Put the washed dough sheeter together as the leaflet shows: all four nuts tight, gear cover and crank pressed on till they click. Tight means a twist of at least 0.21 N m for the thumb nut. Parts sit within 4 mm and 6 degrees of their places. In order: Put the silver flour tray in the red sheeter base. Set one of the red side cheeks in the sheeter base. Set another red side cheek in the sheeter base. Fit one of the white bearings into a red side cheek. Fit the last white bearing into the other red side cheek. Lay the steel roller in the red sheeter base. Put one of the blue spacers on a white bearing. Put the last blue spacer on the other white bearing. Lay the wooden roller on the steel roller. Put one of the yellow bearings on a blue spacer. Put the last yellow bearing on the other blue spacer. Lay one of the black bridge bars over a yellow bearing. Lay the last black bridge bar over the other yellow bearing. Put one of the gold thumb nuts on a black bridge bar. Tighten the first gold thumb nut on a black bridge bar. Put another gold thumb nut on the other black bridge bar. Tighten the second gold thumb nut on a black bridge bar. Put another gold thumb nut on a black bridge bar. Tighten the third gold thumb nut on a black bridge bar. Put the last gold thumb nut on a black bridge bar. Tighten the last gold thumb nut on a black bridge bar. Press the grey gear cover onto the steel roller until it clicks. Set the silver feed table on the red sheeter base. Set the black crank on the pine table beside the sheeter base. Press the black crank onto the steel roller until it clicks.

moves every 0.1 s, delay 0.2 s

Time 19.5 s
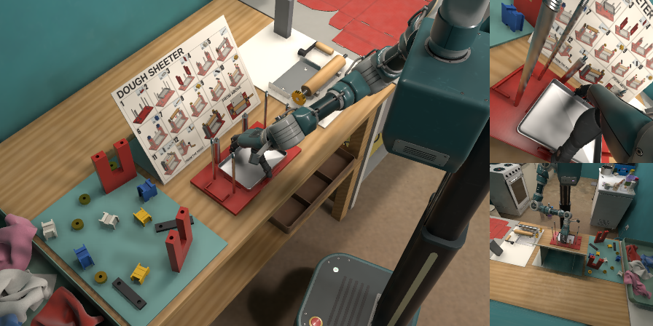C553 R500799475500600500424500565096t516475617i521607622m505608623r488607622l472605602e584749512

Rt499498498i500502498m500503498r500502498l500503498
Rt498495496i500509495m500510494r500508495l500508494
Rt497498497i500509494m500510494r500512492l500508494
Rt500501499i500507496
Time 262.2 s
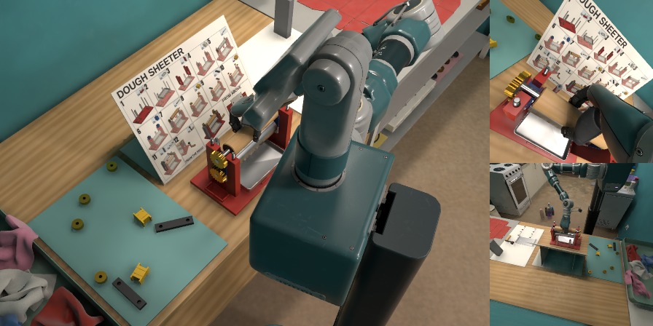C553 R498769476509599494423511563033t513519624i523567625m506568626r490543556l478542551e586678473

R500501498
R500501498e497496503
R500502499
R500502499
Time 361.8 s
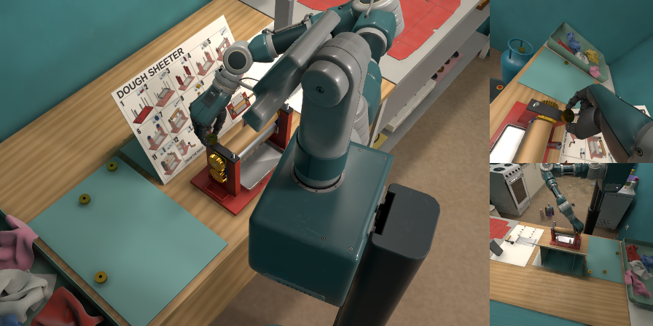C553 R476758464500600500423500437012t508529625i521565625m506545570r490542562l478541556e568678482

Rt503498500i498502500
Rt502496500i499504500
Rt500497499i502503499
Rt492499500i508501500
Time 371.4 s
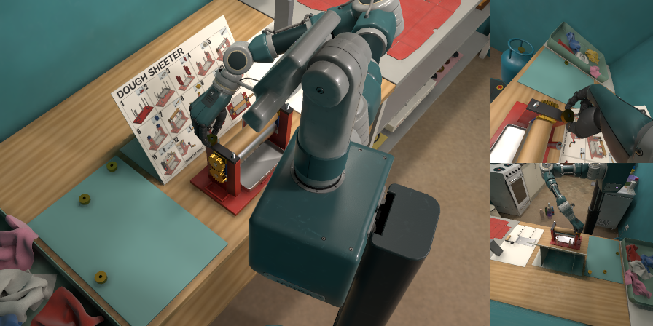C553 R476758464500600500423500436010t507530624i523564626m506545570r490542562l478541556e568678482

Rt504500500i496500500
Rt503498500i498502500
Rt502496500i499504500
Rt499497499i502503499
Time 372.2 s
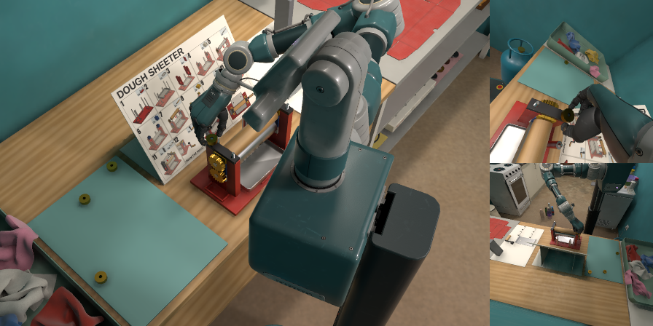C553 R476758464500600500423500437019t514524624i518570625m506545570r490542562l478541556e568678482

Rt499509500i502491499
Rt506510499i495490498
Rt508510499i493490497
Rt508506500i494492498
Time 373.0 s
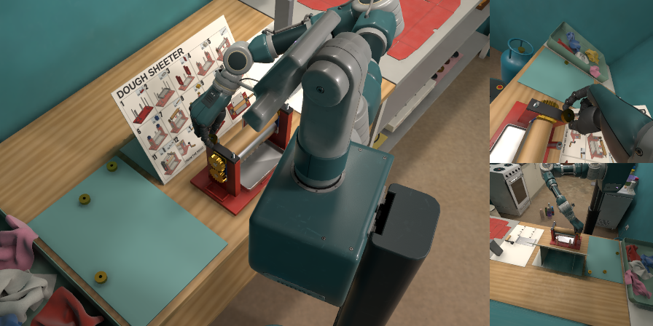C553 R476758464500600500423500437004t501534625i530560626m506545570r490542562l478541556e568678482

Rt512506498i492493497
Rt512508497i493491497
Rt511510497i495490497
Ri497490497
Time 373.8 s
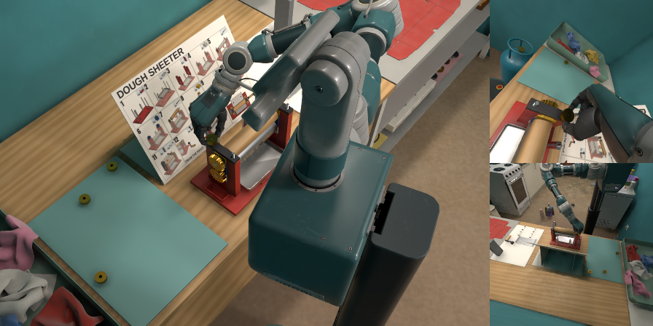C553 R476758464500600500423500437014t515527625i515567625m506545570r490542562l478541556e568678482

Rt488502500i512498500
Rt483506500i515494500
Rt486508500i513492500
Rt495509499i505492499
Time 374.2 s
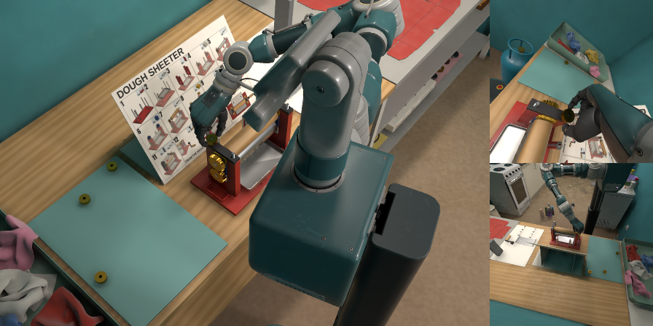C553 R476758464500600500423500437019t510524625i521570626m506545570r490542562l478541556e568678482

Rt504510499i498490498
Rt508511499i493489498
Rt509506500i494492498
Ri494493498
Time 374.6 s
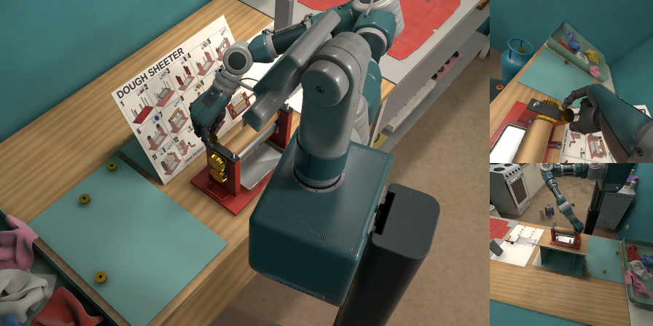C553 R476758464500600500423500437005t498533624i533561625m506545570r490542562l478541556e568678482

Rt509505499i494493497
Rt510505499i493493497
Rt511505498i493493497
Rt511506498i492493497
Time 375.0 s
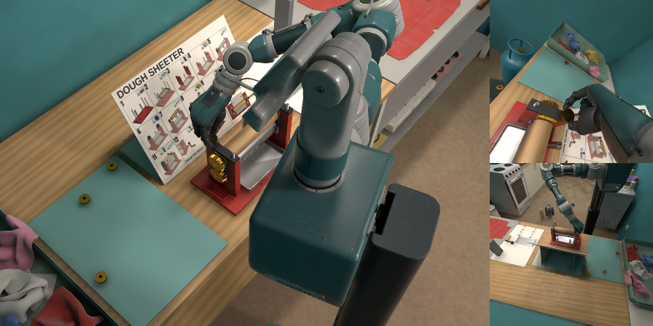C553 R476758464500600500423500437005t502533625i529562626m506545570r490542562l478541556e568678482

Rt511507497i493492497
Rt510509497i494491497
Rt508510497i496490497
Rt504499500i497500500
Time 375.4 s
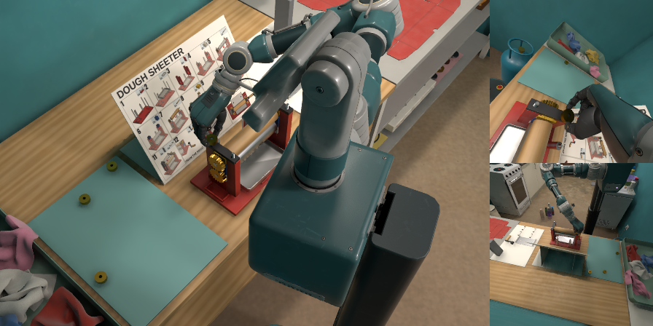C553 R476758464500600500423500437012t511529625i520566626m506545570r490542562l478541556e568678482

Rt502497500i498503500
Rt501495500i499504500
Rt497497500i502503500
Rt490500500i509500500
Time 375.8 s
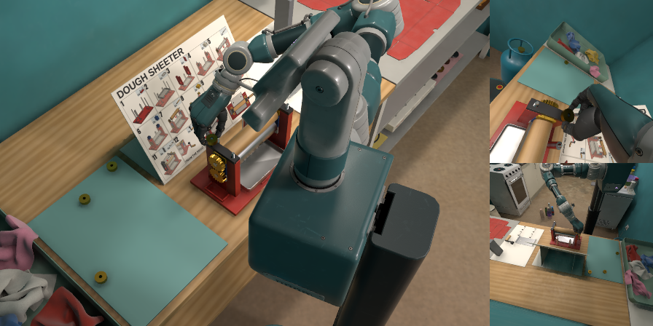C553 R476758464500600500423500437015t516527624i515568626m506545570r490542562l478541556e568678482

Rt484505500i515496500
Rt484508500i515492500
Rt491509499i508492499
Rt501509499i500491498
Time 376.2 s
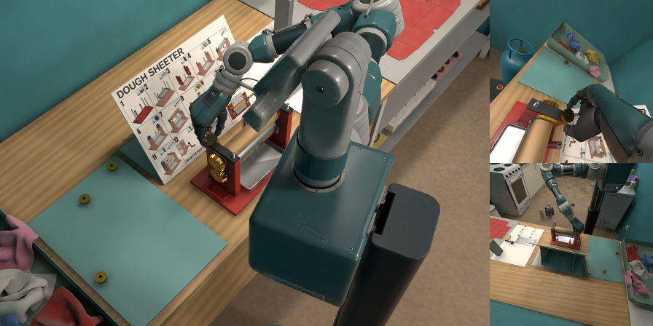C553 R476758464500600500423500437017t507525625i524569626m506545570r490542562l478541556e568678482

Rt508510499i495490498
Rt509509499i494490498
Rt508505500i495493498
Rt508504500i494494498
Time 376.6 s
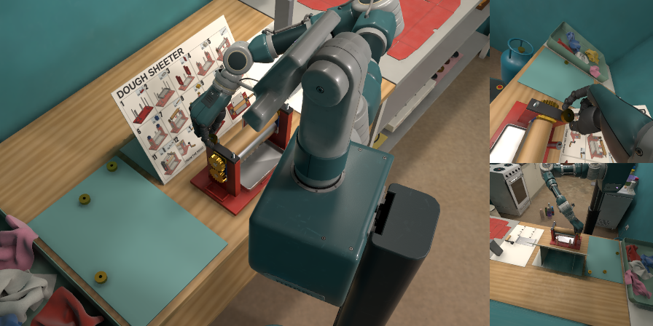C553 R476758464500600500423500437003t500535624i531560625m506545570r490542562l478541556e568678482

Rt510504499i494494497
Rt511504499i493494497
Rt512505498i493494497
Rt512506498i493493497
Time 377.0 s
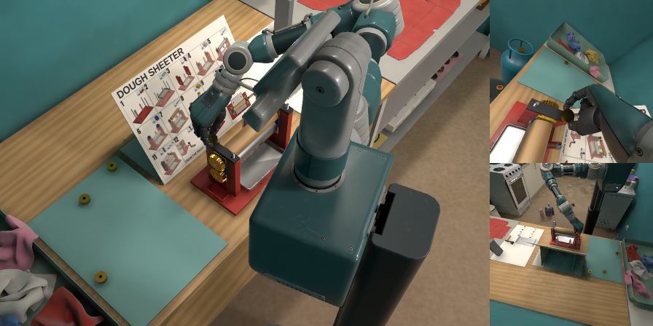C553 R476758464500600500423500437005t503533624i528562626m506545570r490542562l478541556e568678482

Rt511508497i493492497
Rt510509497i494491497
hold
Rt503498500i498502500
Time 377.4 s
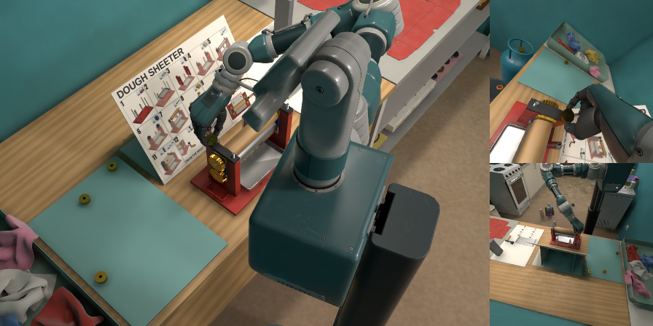C553 R476758464500600500423500437012t511529624i520566625m506545570r490542562l478541556e568678482

Rt502496500i499505500
Rt500496500i501504500
Rt493498500i506502500
Rt486503500i513497500
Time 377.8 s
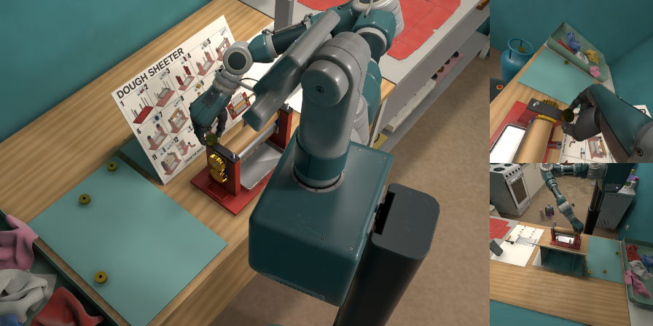C553 R476758464500600500423500437016t516526624i515568625m507545570r490542562l478541556e568678482

Rt483507500i516493500
Rt488509500i511491500
Rt497509499i503492499
Rt505510499i496491498
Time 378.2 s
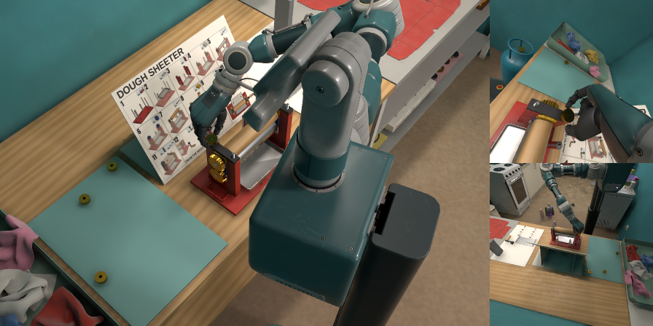C553 R476758464500600500423500437017t506525625i525569625m506545570r490542562l478541556e568678482

Rt509510499i494490498
Rt509506500i495492498
Rt509505500i495493498
Rt509505499i494493497
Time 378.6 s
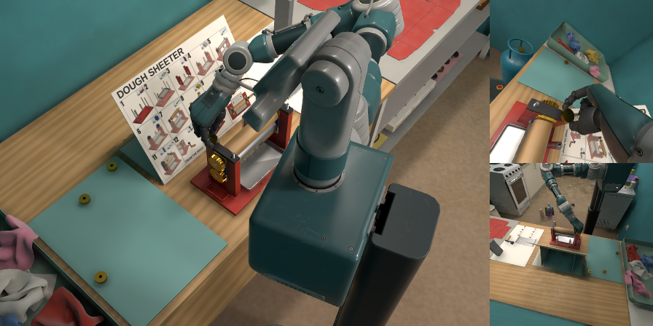C553 R476758464500600500423500437003t501535624i531560625m506545570r490542562l478541556e568678482

Rt510505499i493494497
Rt511505498i492494497
Rt512506498i492493497
Rt513507498i493492497
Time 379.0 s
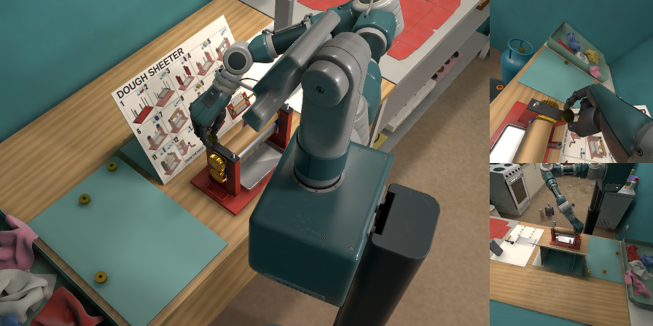C553 R476758464500600500423500437007t503532624i526563625m506545570r490542562l478541556e568678482

Rt511509497i494491497
Rt509510497
Rt504499500i497500500
Rt503497500i499503500
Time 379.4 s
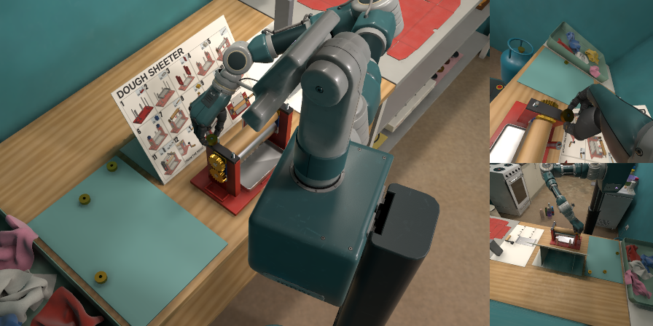C553 R476758464500600500423500437013t513528624i517566625m506545570r490542562l478541556e568678482

Rt502496500i499504500
R501500498t498497500i504503500
Rt489501500i511499500
R500500499t484506500i516494500
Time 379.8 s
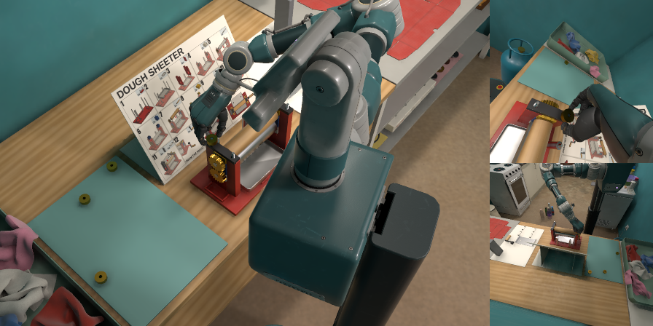C553 R476758464500600500423500437018t516524624i515570625m507545570r490542562l478541556e568678482

Rt485509500i514492500
Rt493509499i506492499
Rt502510499i498491498
Rt508510499i494490498
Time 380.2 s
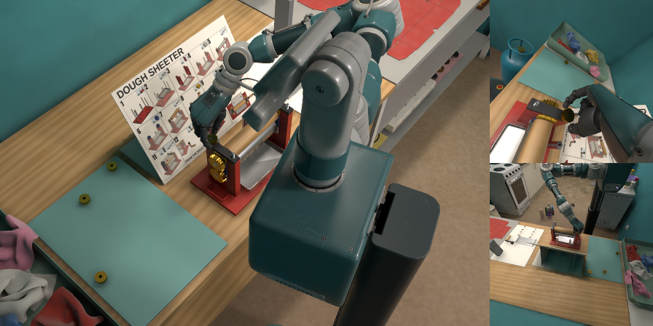C553 R476758464500600500423500437010t498530625i532564626m506545570r490542562l478541556e568678482

Rt509506500i494491498
Rt509505500i494492498
Rt509504499
Rt509505499i493493497
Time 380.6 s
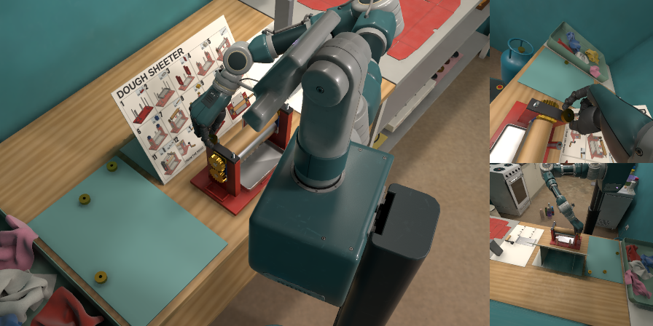C553 R476758464500600500423500437003t501535624i531561626m506545570r490542562l478541556e568678482

Rt510505499i492493497
Rt511506498i492493497
Rt511507498i492492497
Rt511508497i494491497
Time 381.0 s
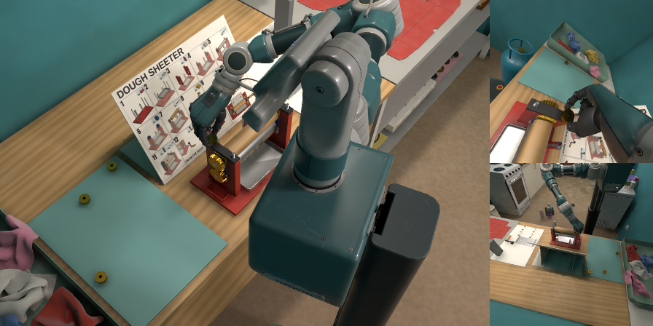C553 R476758464500600500423500436009t506531625i525564626m506545570r490542562l478541556e568678482

Rt509509497i495490497
Rt504499499i497500499
Rt502497500i498502500
Rt501495500i499504500
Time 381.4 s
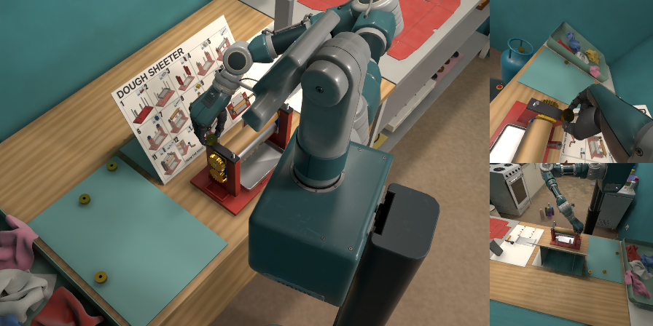C553 R476758464500600500423500437012t516528624i515566625m506545570r490542562l478541556e568678482

Rt499496500i502503500
Rt491499500i508501500
Rt485504500i514496500
Rt483508500i515492500
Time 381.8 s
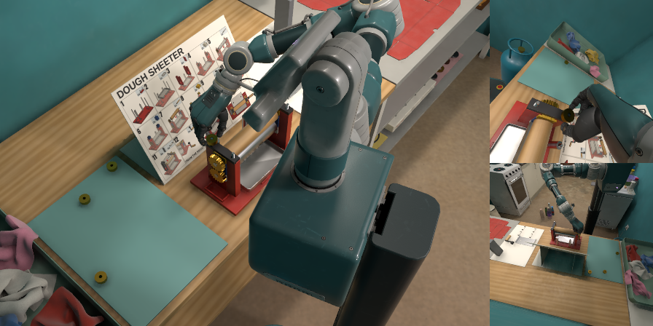C553 R476758464500600500423500437019t516524624i515570625m507545570r490542562l478541556e568678482

Rt490509500i510491500
Rt499509500i502492499
Rt506510499i495490498
Rt508510499i493490497
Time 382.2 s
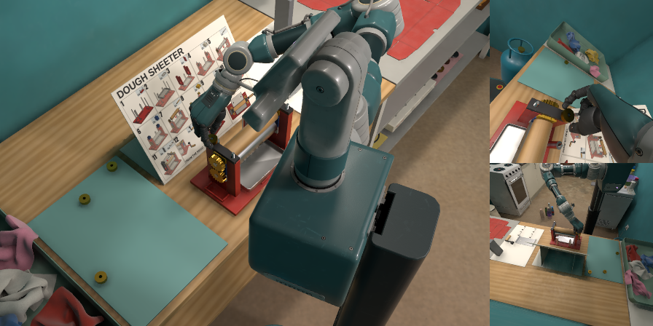C553 R476758464500600500423500437007t498531625i533562626m506545570r490542562l478541556e568678482

Rt508505500i494493498
Rt508504500
Rt509504499i495494497
Rt510504499i494494497
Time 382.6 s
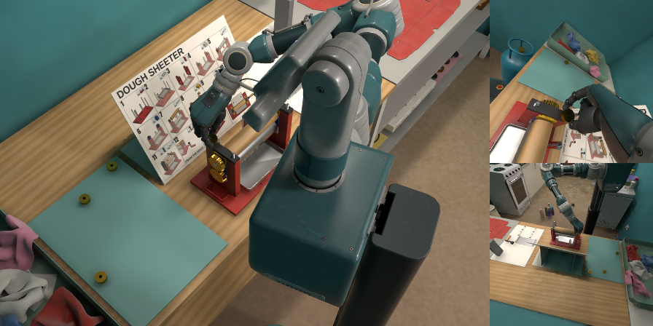C553 R476758464500600500423500437003t501535625i529560626m506545570r490542562l478541556e568678482

Rt510505498i493493497
Rt510506498i493493497
Rt510507498i494492497
Rt510508497i495491497
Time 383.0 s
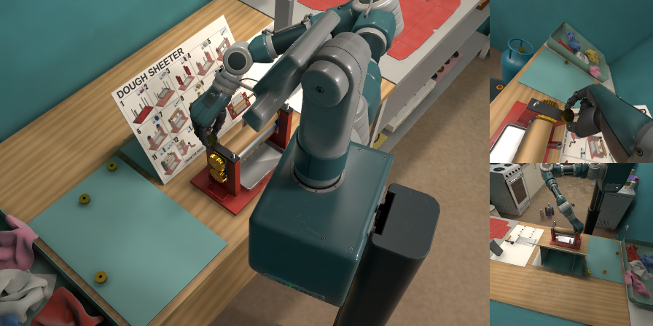C553 R476758464500600500423500437009t506531625i524564626m506545570r490542562l478541556e568678482

Ri496491497
Rt503498500i498501500
Rt501496500i500504500
Rt499496500i501504500
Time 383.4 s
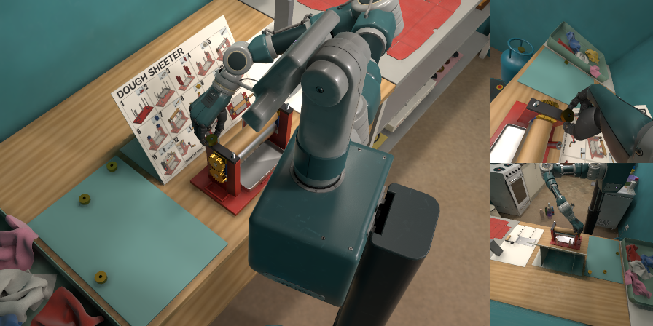C553 R476758464500600500423500437013t513528624i518566625m506545570r490542562l478541556e568678482

Rt495498500i505502500
Rt489502500i510498500
Rt486506500i513494500
Rt488508500i510492500
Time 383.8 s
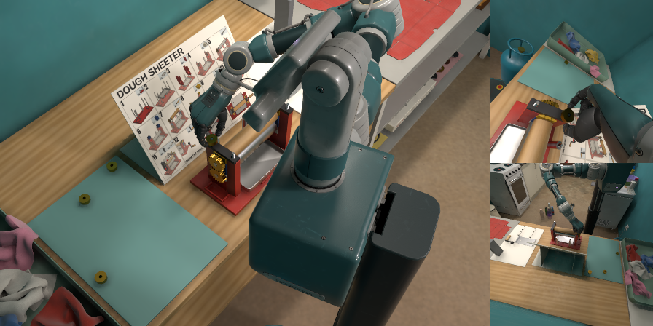C553 R476758464500600500423500437019t510524624i521570626m506545570r490542562l478541556e568678482

Rt496509499i503492499
Rt504510499i497491498
Rt509510499i494490497
Rt509505500i494492498
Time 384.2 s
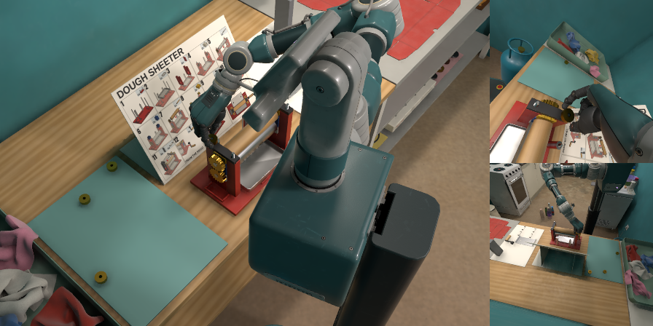C553 R476758464500600500423500437005t498534624i532561625m506545570r490542562l478541556e568678482

hold
hold
Rt508505500
Ri496493498
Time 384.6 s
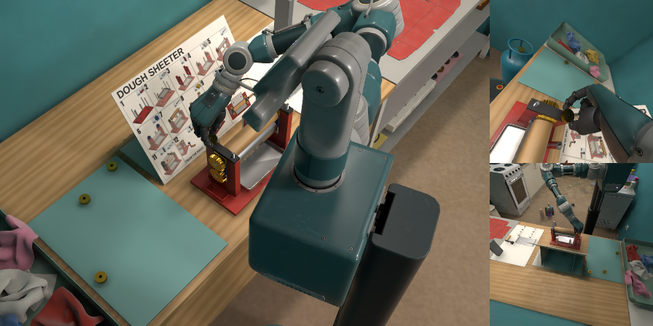C553 R476758464500600500423500437003t501535624i529561625m506545570r490542562l478541556e568678482

hold
Rt508505499i495493497
hold
hold
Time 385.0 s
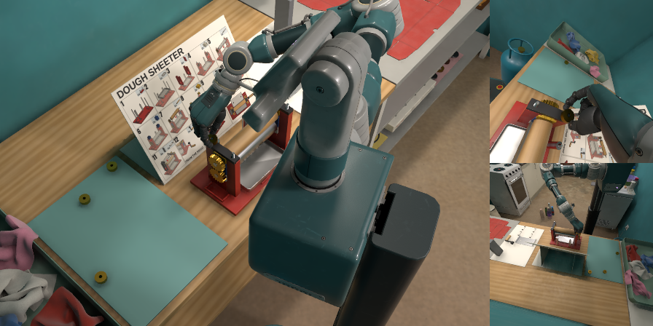C553 R476758464500600500423500437004t502534624i529562626m506545570r490542562l478541556e568678482

Rt506508498i497491497
Rt502504499i499495498
Rt498498500i502501499
Rt497496500i503503500
Rt500494500i499504500
